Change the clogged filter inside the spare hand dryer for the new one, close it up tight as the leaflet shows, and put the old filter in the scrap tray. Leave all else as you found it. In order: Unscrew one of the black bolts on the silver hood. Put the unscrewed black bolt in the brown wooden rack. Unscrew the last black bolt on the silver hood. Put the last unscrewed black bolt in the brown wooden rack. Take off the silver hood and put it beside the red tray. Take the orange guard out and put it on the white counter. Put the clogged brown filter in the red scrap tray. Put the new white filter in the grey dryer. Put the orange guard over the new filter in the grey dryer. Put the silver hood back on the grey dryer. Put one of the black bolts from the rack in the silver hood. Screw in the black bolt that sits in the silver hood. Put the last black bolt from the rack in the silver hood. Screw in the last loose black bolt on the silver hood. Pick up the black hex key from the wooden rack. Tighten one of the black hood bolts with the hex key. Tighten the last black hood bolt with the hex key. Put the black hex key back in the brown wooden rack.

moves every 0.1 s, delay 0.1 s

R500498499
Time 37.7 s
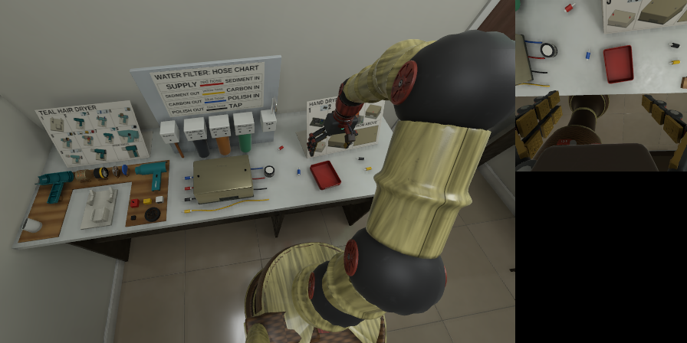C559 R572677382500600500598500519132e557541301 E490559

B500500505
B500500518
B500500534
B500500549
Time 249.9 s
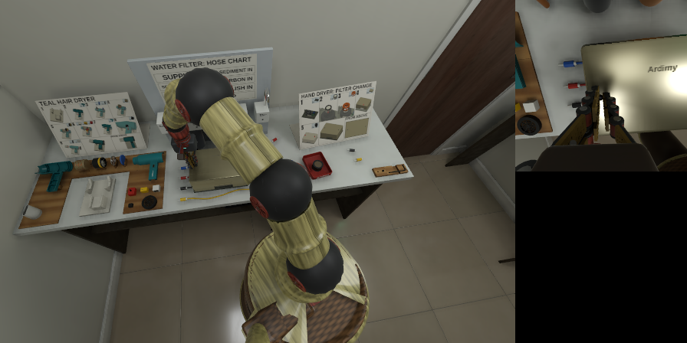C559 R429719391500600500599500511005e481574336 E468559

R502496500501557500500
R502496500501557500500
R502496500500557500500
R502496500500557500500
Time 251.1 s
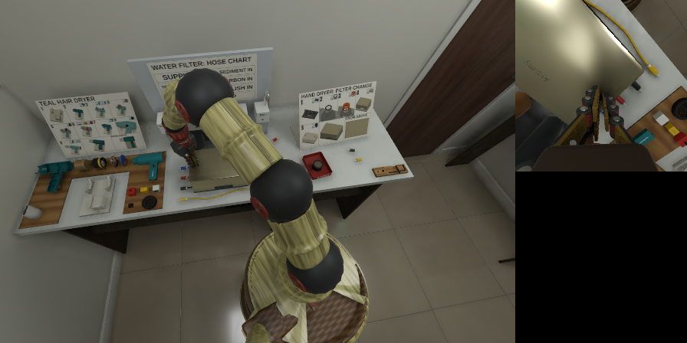C559 R428719391500600500444500417004e480574335 E468559

R502497500500501500500
R502498500
hold
hold
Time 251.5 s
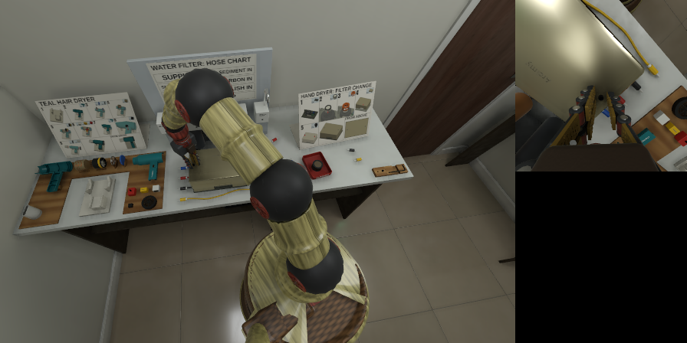C559 R428718391500600500443500418020e480574335 E468559

hold
hold
hold
R502497499
R502495499
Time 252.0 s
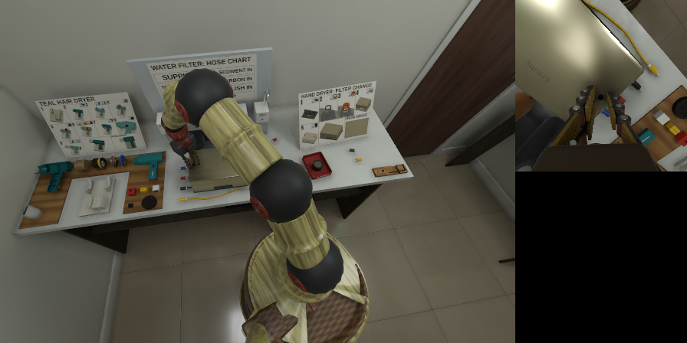C559 R428718391500600500443500418020e480574335 E468559

R502493499
R504492500
R513490501500498500500
R524489501500496500500
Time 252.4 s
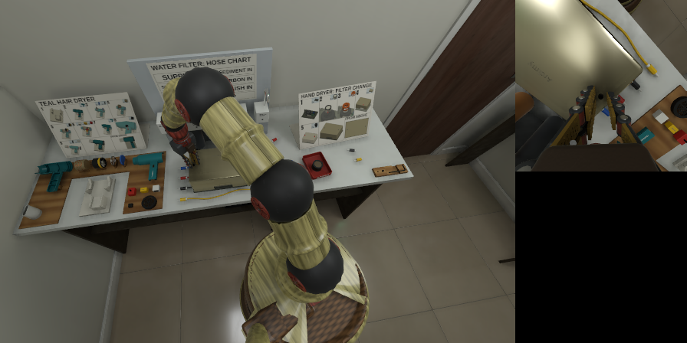C559 R428716391500600500443501418020e481573335 E468559

R538490501500495500500
R549491500500493500500
R558493501500491500500
R562494502500491500500
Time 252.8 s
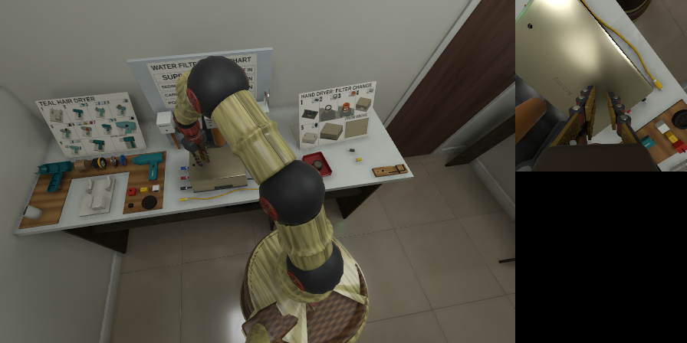C559 R443713392500600501450501414020e489566334 E468559

R564496501499491499500
R565496501500490499500
R566498501500490499500
R565498502500490499500
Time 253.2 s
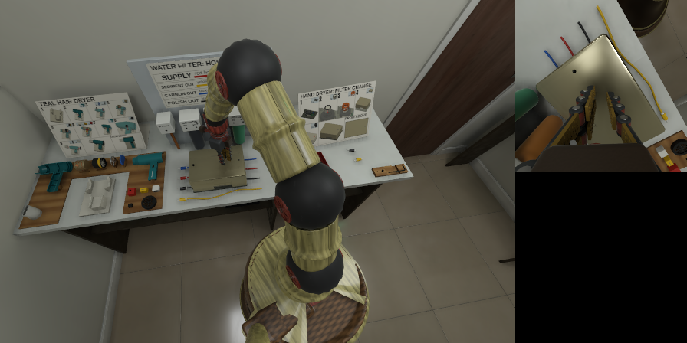C559 R469711393500600500463500407020e503560334 E468559

R565499502500490499500
R565499503500490499500
R565499502500490499500
R565498501500491499500
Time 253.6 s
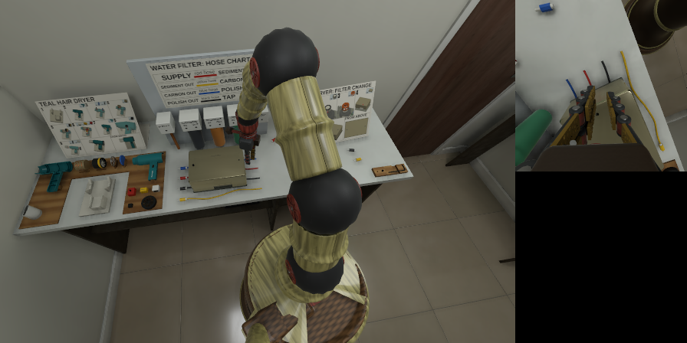C559 R496711394499600500477500403020e517556335 E468559

R564498501500491498500
R563498502500490498500
R563498503500490499500
R563499503500490499500
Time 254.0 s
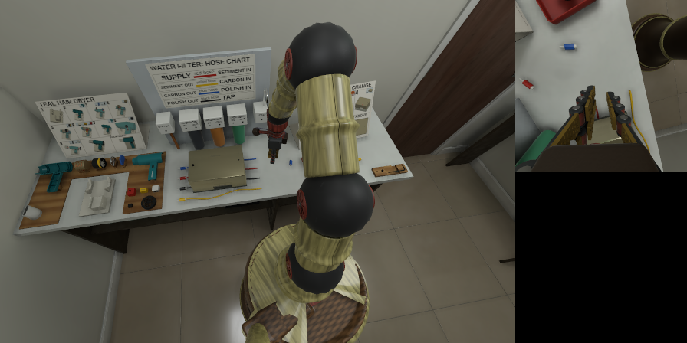C559 R523711396499600500491500400020e531555336 E468559

R563499502500490498500
R564500501500490498500
R564499501500491499500
R565499501500491499500
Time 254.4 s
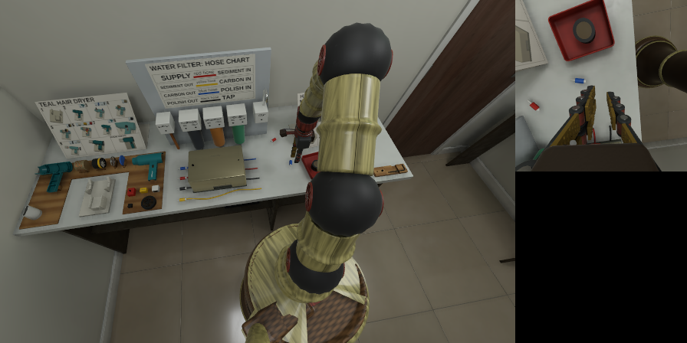C559 R550712397499600500506500400020e545556337 E468559

R565499501500490498500
R564499500500490498500
R563499500501490499500
R564499499501490499500
